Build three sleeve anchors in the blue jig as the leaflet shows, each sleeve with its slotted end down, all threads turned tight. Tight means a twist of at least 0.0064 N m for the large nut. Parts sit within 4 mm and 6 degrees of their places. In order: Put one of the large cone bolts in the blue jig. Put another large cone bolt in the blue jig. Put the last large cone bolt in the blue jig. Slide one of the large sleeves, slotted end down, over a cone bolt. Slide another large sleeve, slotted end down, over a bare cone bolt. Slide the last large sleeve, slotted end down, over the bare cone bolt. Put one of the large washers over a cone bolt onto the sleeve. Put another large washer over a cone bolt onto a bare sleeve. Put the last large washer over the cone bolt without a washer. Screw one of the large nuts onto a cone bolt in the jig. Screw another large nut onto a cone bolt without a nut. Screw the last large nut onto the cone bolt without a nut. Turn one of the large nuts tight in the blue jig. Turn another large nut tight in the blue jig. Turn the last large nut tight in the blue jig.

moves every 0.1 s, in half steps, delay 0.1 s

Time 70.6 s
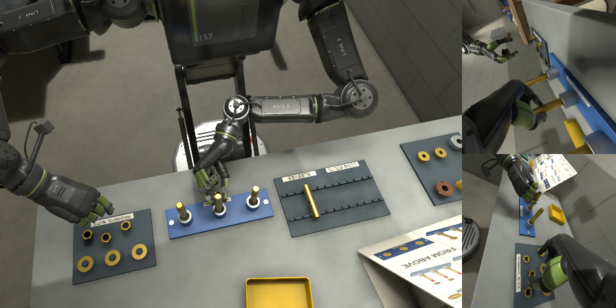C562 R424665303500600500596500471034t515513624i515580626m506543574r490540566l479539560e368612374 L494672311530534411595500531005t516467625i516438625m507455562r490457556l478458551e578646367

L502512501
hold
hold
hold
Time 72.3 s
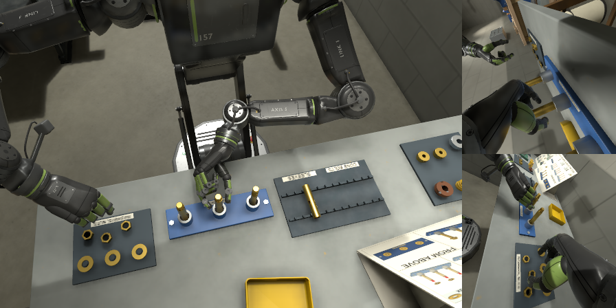C562 R424665303500600500596500471034t515513624i515580626m506543574r490540566l479539560e368612374 L494675311529534411595500531019t515477625i516429626m506456573r490460565l478461558e578648369

L510478546502502501500m500500501
L535474548508502503500e539484510
L571474538512502503500e573466520
L595474527515502503500i499501500e596454536
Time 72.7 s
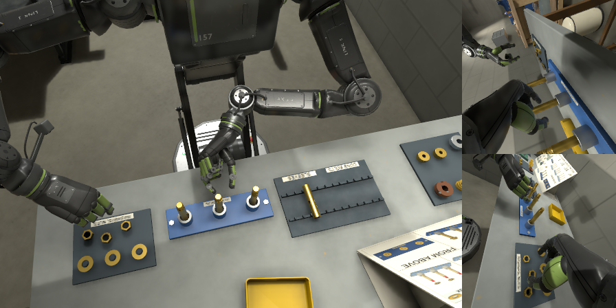C562 R424665303500600500596500471034t515513624i515580626m506543574r490540566l479539560e368612374 L498671320528538412595500530019t515477625i516429626m506457574r490460566l478461559e582647370

L604474524517502504500e604446550
L603476523517502504500e601438561
L599478521517502504500e593434570
L596484511516504506500e583432577
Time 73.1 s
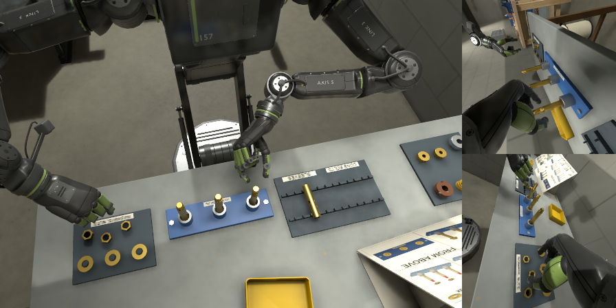C562 R425665303500600500596500471034t515513624i515580626m506543574r490540566l479539560e368612374 L520666325525549416596499528019t515477625i515429626m506457574r490460566l478461559e604636381

L597496495516504506500
L597506478517502504500
L597514466517502504500
L590520462517504504500
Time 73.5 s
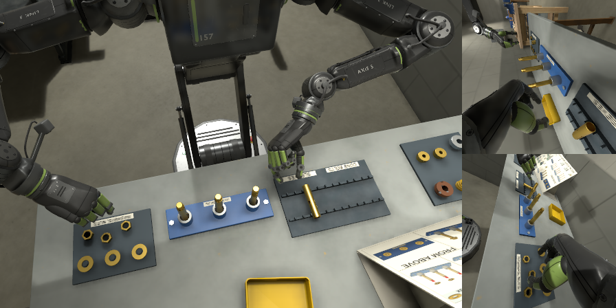C562 R424665303500600500596500471034t515513624i515580626m506543574r490540566l479539560e368612374 L540667323521559422597499525019t515477625i515430626m506457574r490460566l478461559e619622398

L580526467514504504500
L557536476509502504500
L532548488
L511544498
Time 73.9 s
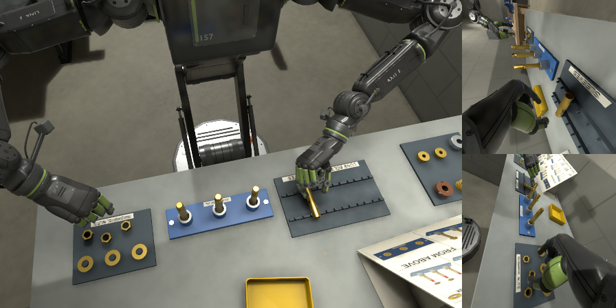C562 R424665303500600500596500471034t515513624i515580626m506543574r490540566l479539560e368612374 L555674317517567427597500523019t515477625i515430626m506457574r490460566l478461559e623615404

L502522501
hold
hold
hold
L499516504
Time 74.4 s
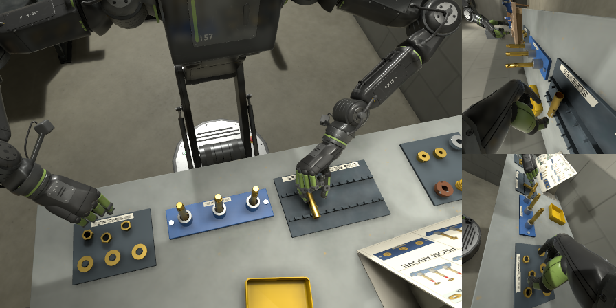C562 R424665303500600500596500471034t515513624i515580626m506543574r490540566l479539560e368612374 L556679316517567428597500523019t515477625i515430626m506457574r490460566l478461559e622618404

L498534506
L499534504
L502524504
L501512503500502500500
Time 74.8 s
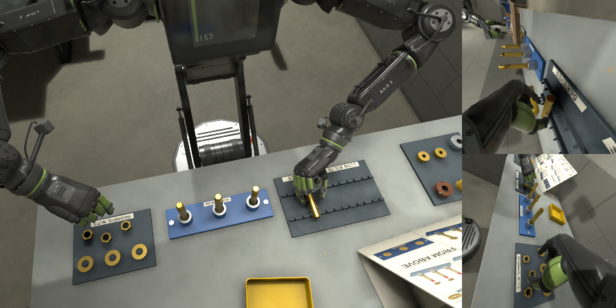C562 R424665303500600500596500471034t515513624i515580626m506543574r490540566l479539560e368612374 L555685317517567428597500523019t515477625i515430626m506457574r490460566l478461559e622622404

L501504503
hold
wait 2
L503500502
hold
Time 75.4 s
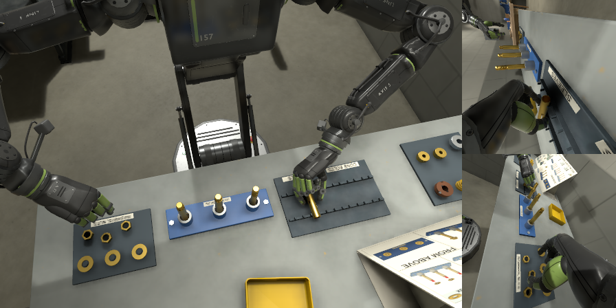C562 R424665303500600500596500471034t515513624i515580626m506543574r490540566l479539560e368612374 L555686317517567428597500522019t515477625i515430626m506457574r490460566l478461559e621623404

hold
hold
Lt500494500i500506500
hold
Lt500494500i501507500
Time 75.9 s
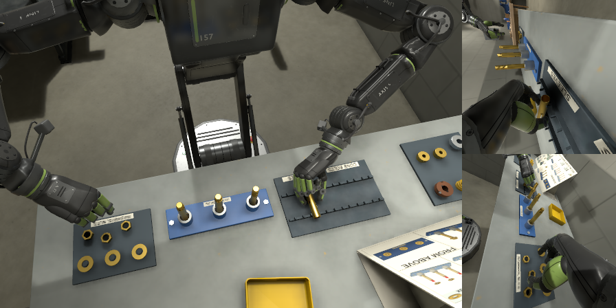C562 R424665303500600500596500471034t515513624i515580626m506543574r490540566l479539560e368612374 L556687317517567428597500522015t515474625i515433626m506457574r490460566l478461559e621623404

Lt500495500i501507500
Lt500495500i501506500
Lt500495500i500501500
Lt500499499i500503499
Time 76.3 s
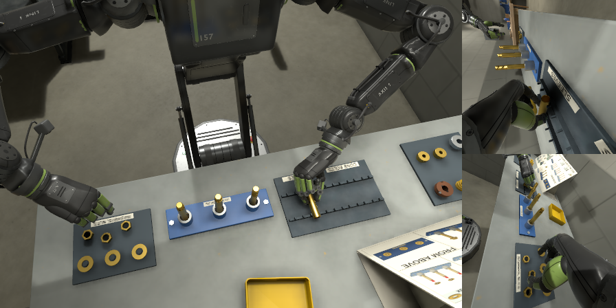C562 R424665303500600500596500471034t515513624i515580626m506543574r490540566l479539560e368612374 L555687317517567428597500522006t515468625i516438626m506457574r490460566l478461559e621623404

Lt500495498i501508498m500500499r500500499
Lt501491497i502513496m500500497r500500497l501499498
Lt501488496i502515495
Lt501489497m500500497r500500497l501499497
Lt501489497m500500497r500500497
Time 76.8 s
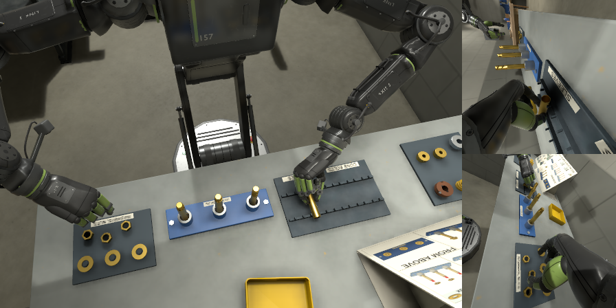C562 R424665303500600500596500471034t515513624i515580626m506543574r490540566l479539560e368612374 L555687317517567428597500522004t515467624i515440626m506456572r490460564l479460557e621623404

Lm500500497l500500498
Lm500500497r500500497l500500498
hold
L501492503m500500497r500499497l500499498
L502482504
L501460503505498503500i502513496m500500497r500499497l500499498
